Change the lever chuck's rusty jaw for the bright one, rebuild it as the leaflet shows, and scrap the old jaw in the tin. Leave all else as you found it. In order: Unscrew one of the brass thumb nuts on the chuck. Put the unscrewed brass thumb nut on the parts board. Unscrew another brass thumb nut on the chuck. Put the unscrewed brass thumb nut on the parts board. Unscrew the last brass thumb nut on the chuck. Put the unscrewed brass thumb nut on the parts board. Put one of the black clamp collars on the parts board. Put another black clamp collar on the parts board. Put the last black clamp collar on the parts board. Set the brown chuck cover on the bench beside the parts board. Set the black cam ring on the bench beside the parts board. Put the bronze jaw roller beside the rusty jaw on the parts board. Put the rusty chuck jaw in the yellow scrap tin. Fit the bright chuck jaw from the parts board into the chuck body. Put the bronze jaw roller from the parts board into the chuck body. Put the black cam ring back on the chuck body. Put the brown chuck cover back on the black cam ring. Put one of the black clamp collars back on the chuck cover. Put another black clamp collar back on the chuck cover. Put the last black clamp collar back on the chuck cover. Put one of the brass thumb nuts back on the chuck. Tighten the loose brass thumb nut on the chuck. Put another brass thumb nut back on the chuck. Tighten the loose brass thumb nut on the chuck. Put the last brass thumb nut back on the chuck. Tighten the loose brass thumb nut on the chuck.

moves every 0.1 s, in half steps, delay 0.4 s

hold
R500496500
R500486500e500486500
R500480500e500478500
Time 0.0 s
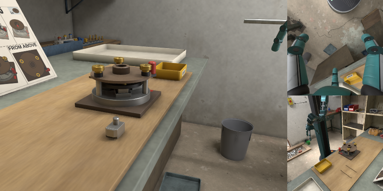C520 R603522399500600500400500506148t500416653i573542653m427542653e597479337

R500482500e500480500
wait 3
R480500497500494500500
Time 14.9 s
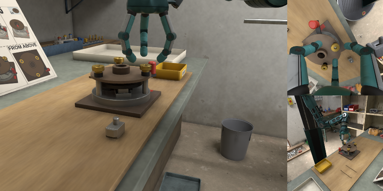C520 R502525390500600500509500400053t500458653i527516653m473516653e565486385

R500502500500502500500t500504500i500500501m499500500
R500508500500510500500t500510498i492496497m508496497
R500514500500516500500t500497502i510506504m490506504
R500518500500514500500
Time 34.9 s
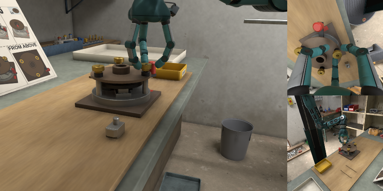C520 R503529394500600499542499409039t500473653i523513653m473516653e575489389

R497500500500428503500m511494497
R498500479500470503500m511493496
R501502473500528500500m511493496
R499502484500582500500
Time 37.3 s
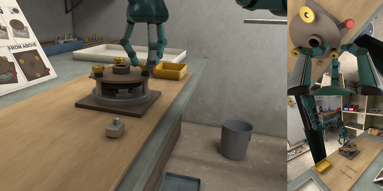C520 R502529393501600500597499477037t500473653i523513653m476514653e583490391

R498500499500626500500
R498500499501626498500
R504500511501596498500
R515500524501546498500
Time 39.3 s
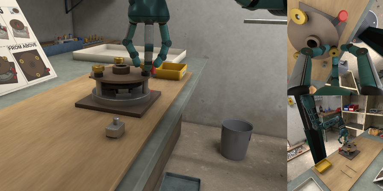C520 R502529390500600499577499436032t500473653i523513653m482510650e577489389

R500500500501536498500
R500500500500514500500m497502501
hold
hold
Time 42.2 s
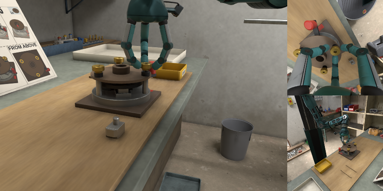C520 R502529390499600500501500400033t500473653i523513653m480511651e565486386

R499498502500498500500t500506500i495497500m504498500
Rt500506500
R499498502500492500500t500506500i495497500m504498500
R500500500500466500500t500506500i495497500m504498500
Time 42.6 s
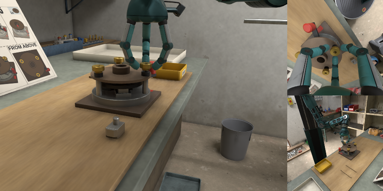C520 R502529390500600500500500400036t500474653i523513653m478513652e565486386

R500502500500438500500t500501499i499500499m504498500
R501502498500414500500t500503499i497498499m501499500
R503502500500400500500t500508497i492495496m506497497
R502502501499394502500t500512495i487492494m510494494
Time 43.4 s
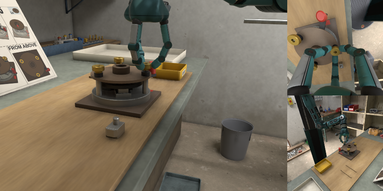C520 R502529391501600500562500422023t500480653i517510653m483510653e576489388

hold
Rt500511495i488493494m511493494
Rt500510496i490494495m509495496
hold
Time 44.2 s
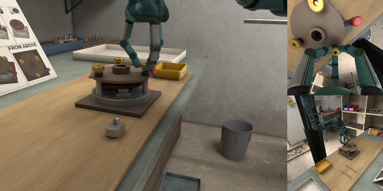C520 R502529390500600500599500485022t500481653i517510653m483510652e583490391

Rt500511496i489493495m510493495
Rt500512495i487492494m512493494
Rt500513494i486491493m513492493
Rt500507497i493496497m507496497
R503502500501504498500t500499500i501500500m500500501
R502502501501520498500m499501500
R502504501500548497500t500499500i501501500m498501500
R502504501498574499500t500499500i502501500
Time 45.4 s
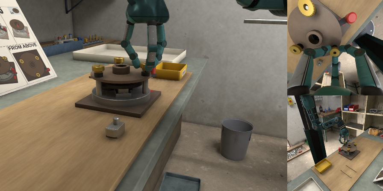C520 R502530391500600499590499457027t500478653i518511653m481511653e581490390

R497498500500606500500
R497498500500584500500
R498500499501544498500t500501500
R500500500
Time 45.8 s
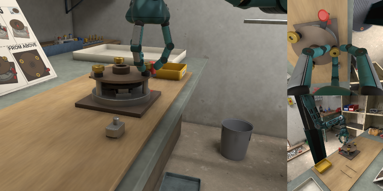C520 R503530391500600500537499407032t500475653i521512653m479512653e572488387

hold
hold
Rt500505500i495497500m505497500
hold
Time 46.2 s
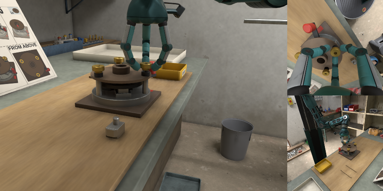C520 R502530391500600500500500400031t500476653i521512653m479512653e565486386

R500500500500496500500t500505500i495497500
R503500500500490500500t500501499i498499499m502499499
R503500500500468500500t500505497i493496496m507496496
R501498498500440500500t500509496i489493494m512493494
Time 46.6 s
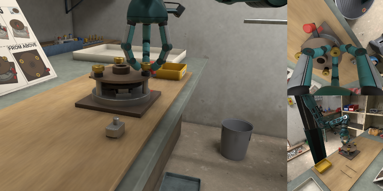C520 R502530391500600500500500400025t500480653i518510653m482511653e565486386

R500496500499414502500t500512495i487492493m515491492
R500494500499400502500
R500494500499394502500m514492493
R500494500499394502500
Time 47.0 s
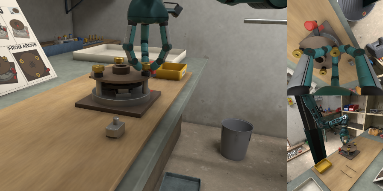C520 R502530391501600500522500402023t500480652i516509652m482510652e569487386

R500494500499392502500
R500492500500400503500
R500492500500436503500
R500492500499474502500
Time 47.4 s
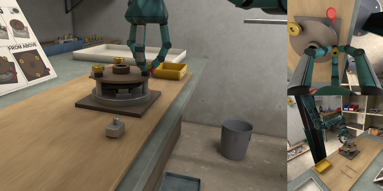C520 R502530391501600500586499449022t500481652i516509652m483510652e579490389

hold
R501494498499500502500
hold
hold
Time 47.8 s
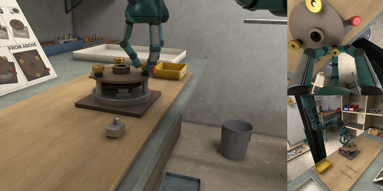C520 R502529391500600500599500486022t500481652i516509652m483510653e583490391

R503500500
hold
R503498500
hold
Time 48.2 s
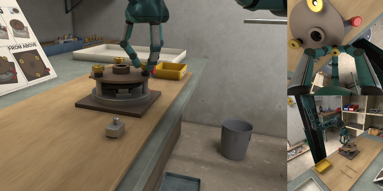C520 R502529391500600500599500486022t500481652i516509652m483510653e583490391

R500500500m513491493
Rm513491493
Rm513491493
Rm513490493
R500500500i488493494m513490493
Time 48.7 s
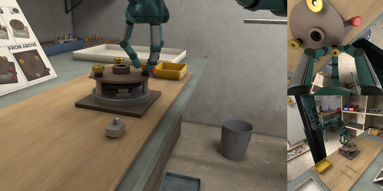C520 R502530391500600500599500485022t500481652i516509652m483510652e583490391

Rm513490493
Rm513490493
Rm513490493
Rm513490493
R500498500t500506497i493496497m508494496
R501494498500504500500t500501500i499500500m501499500
R501494498500518500500t500499500i501500500m499500500
R501496498500544500500t500499500i501501500m499501500
R501498498500572500500t500498499i501501499m498501499
R501500498501592498500i502501499
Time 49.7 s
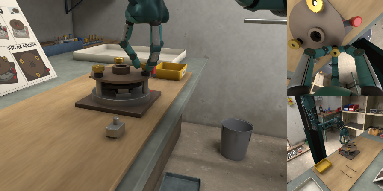C520 R502530391500600500599500485022t500480652i516509652m482510653e583490391

R498502499501602498500t500498500
R498504499500606500500t500499500
R498504499500608500500
R500502500501608498500
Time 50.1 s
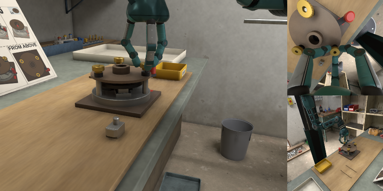C520 R502529390500600500587500451027t500478652i518511652m481511652e580490389

R499500502501588498500
R497500500500548500500i501501501
hold
hold
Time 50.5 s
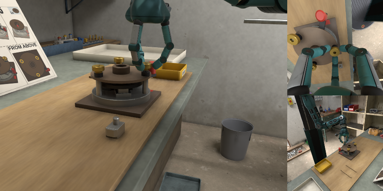C520 R502530390500600500530500405030t500476652i520511652m480512652e569487386

hold
Rt500505500i495497500m504498500
R500500500500498500500
R500500500500496500500t500505500i495497500m504498500
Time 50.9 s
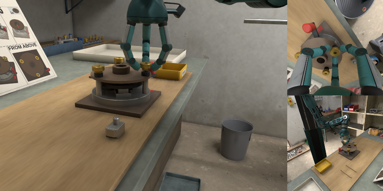C520 R502530390500600500499500400031t500476652i521512653m480512652e565486386

R500500500500490500500t500501500i498499499m501499500
R500498500500466500500t500505498i493496496m506496497
R500498500500440500500t500509496i488493493m512493494
R502496501500414500500t500511494i486492492m514492492
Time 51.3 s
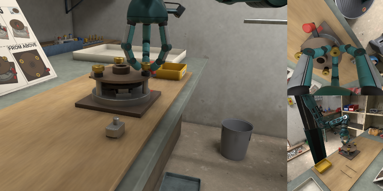C520 R502530390500600500500500400025t500479653i518510653m482511653e566486386

R502494501500400500500m513492493
R500494500500394500500t500510495
R500492500499394502500
R502492501499392502500
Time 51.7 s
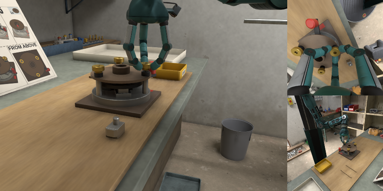C520 R502530390500600500538500407022t500481652i517510652m483510652e571488387

R500492500499400504500
R500492500499436504500
R500492500499474502500
hold
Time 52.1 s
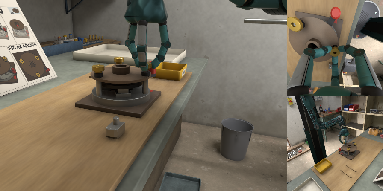C520 R502530391501600500591499458022t500480652i516509652m483510652e581490390

hold
R500500500500500500500
hold
hold
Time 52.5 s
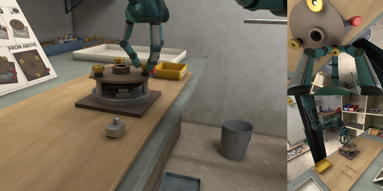C520 R502529391500600500599500486022t500481652i516509652m483510652e583490391

hold
hold
R500500500
hold
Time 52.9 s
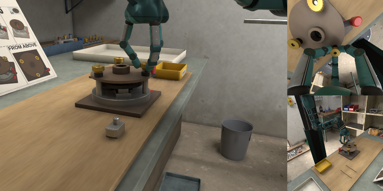C520 R502530391500600500599500486022t500481652i516509652m483510652e583490391

hold
hold
R500496500500502500500t500507497i490494496m510494495
R500492500500510500500t500502499i497498499m503498499
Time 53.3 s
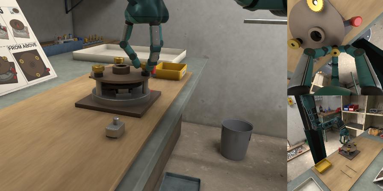C520 R502530391500600500599500486022t500481652i516509652m483510652e583490391

R500494500500536500500t500499500i501500500m499500500
R500496500500562500500t500499500
R503498500500586500500t500498500i501501499m499501499
R501502498500598500500
R501504498501606498500
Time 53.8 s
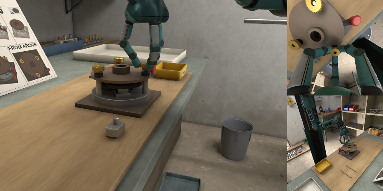C520 R502529391501600500597499476024t500480652i518510653m482511653e582490391

R498502499501608498500
R498502499501608498500
R500502500501600498500
R500502500501564498500
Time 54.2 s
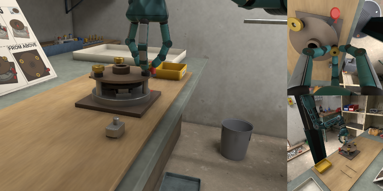C520 R503529390500600499562499422027t500478652i518511652m481511652e576489388

Ri501501500
R500500500500504500500m499500500
Rt500499500
hold
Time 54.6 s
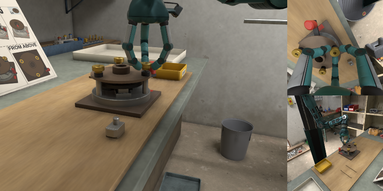C520 R502530390500600500502500400028t500478652i519511652m480511652e566486386

Rt500502501i499499501m501499501
R500500500500498500500t500504501i497498501m503498501
Rt500505500i496498500
R500498500500496500500t500501500i495497500m505497500
R500498500500492500500t500503499i498499499m503499499
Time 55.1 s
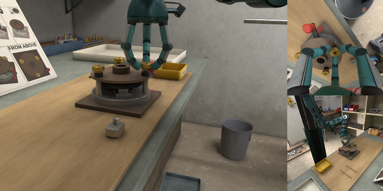C520 R502530390500600500500500400029t500477652i520511652m480512652e565486386

R500498500500468500500t500507497i493496496m508496496
R500498500500438500500t500511495i488493493m512493493
R500496500500414500500t500513494i485492492m515491492
R502494501500400500500t500512495
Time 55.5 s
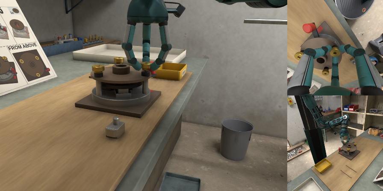C520 R502529390500600500502500400025t500479653i517510653m482511654e566486386

R502496501499394502500
R502498501499394502500
R500498500499394502500
R500498500499400502500
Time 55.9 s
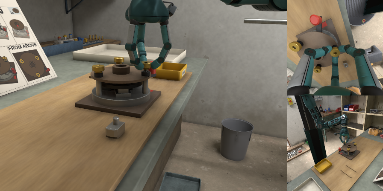C520 R502529390501600500546500411022t500481652i517510652m483510652e574488388

R500500500499434502500
hold
hold
R500500500500500500500
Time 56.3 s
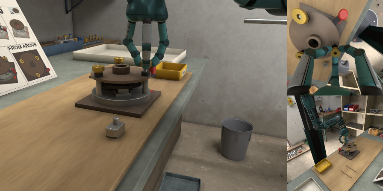C520 R502529390501600500594499467022t500482652i517510652m483510652e582490391

hold
hold
R502488501
R503478502
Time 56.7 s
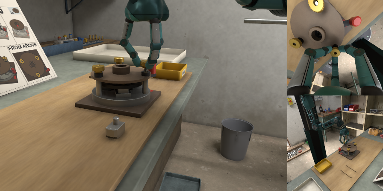C520 R502529390500600500599500486022t500482652i517510652m483510652e582490391

R509474512500504500500
R516478525500510500500
R529484545500518500500
R540488560500526500500
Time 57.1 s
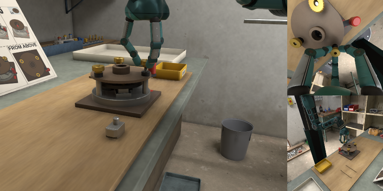C520 R502526391500600500599500486022t500482652i517510652m483510652e582490391

R549492577500532500500
R553496585501534498500
R548502576501530498500
R537512561501526498500
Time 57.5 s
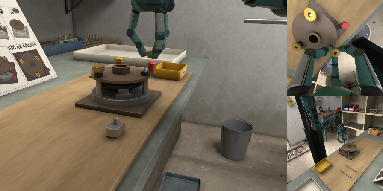C520 R507523399500600500597500475022t500482652i517510652m483510652e586490392

R529532547501524498500
R523552540501526498500
R517570528502528501500
R511582518502530501500
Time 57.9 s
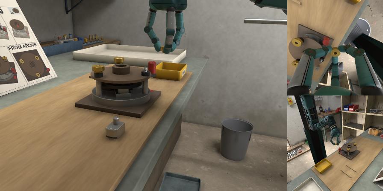C520 R517523414500600499589500455022t500482652i517510652m483510652e592491392

R507580508502528501500
R503570502501524498500
R502558501500518500500
R499546502502512501500
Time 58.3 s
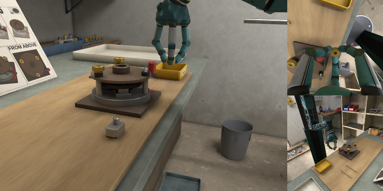C520 R521537420500600499578500438022t500482652i517510652m483510652e597491391

R500532500502506501500
R500522500
hold
Rt500510495m515493492
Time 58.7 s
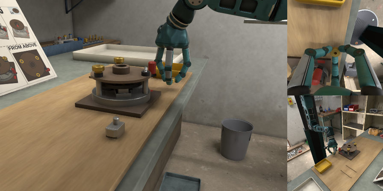C520 R521549421500600499569499428022t500482652i517510652m483510652e597491391

Rm515493492
R501500498m515493492
Rt500508497i489494495m512495495
Rt500503499i496498498m504498498
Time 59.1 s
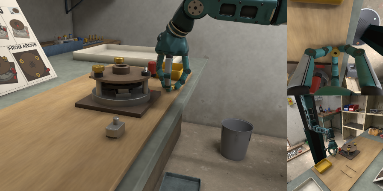C520 R521552421500600500569500427022t500482652i517510652m483510652e597491391

Rt500499500i501500500m499500500
Rt500499500i501501500
Rt500498500i501501500m499501500
Rt500498500i502501500m498501500
Rt500494500i504503500m495503500
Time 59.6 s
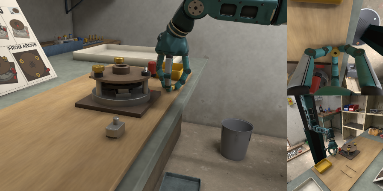C520 R521552421500600500569500427023t500481653i517510652m482510653e597491391

Ri505503500
Rt500496500m497502500
Ri502501500
hold
hold
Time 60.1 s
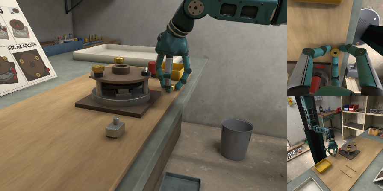C520 R521552421500600500569500427035t500475653i522513653m477513653e597491391

R499498502
R499490502
R500482500
R500472500
R501464498500502500500
R498456499500510500500
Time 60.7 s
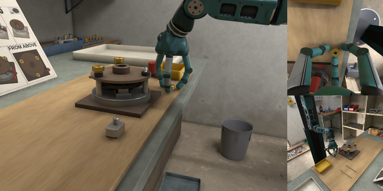C520 R521552421500600500569500427038t500473653i524514653m476514653e597491391

R497452500500520500500
R494444501500528500500
R491440498498534499500
R485438496498538499500
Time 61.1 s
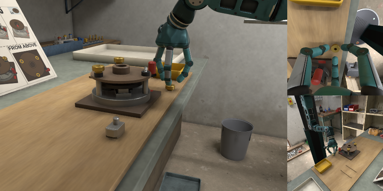C520 R521545421500600500567500426038t500473653i524514653m476514653e597491391

R479440494500538500500
R472444491501538498500
R464448491500538497500
R454460488498538499500
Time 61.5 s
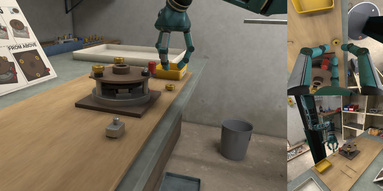C520 R520533421500600500548500412038t500473653i524514653m476514653e591491392

R447472487498538499500
R441484488501538498500
R437492487501536498500
R437500487500536500500
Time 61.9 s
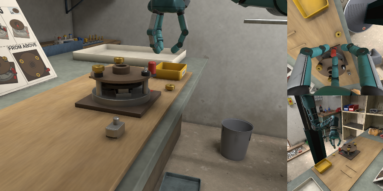C520 R511522418500600500519500402038t500473653i524514653m476514653e577489394

R438504486500536500500
R438504486500534500500
R438506486500530500500
R446510489499526502500
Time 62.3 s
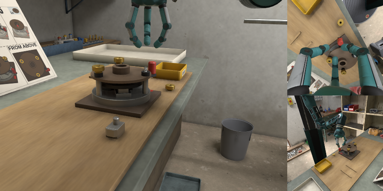C520 R500520416500600500496500400038t500473653i524514653m476514653e561484394

R457514490499524502500
R472516494500518500500
R485514496500512500500
R496510499
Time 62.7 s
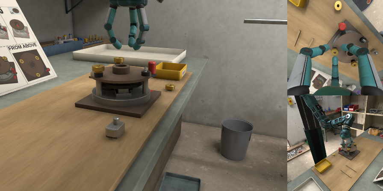C520 R488522413500600500474500403038t500473653i524514653m476514653e548477393

R498506499
hold
hold
hold
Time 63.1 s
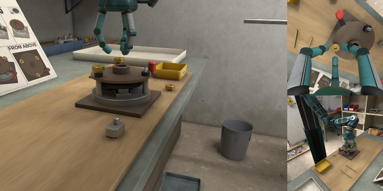C520 R484525412500600500465500406038t500473653i524514653m476514653e543474393

R502514501500508500500
R502526501500514500500
R500528500500512500500
R500522500
R500512500
